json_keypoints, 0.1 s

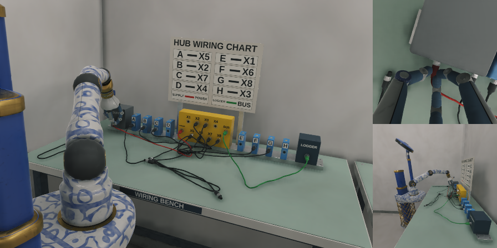R 604 445 63, 33 4 -94, 6 -100 -2, 6, tips 0 -14 147, 5 9 145, -5 8 144. Base. Camera -443 -629 545, 81 51 -31, 55 -84 6
{"arm": {"points": [564.1, 440.6, 176.6, 603.0, 458.0, 63.6, 604.5, 431.7, 63.2], "thumb": [0.0, -13.7, 146.7], "index": [5.4, 8.6, 144.8], "middle": [-5.4, 7.9, 143.6]}, "base": [0.0, 0.0, 0.000]}

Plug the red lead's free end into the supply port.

{"arm": {"points": [564.5, 440.6, 177.7, 603.8, 455.1, 64.7, 604.9, 434.5, 64.4], "thumb": [0.0, -15.3, 144.7], "index": [10.9, 8.2, 143.8], "middle": [-11.4, 7.4, 144.0]}, "base": [-0.1, 0.0, 0.000]}
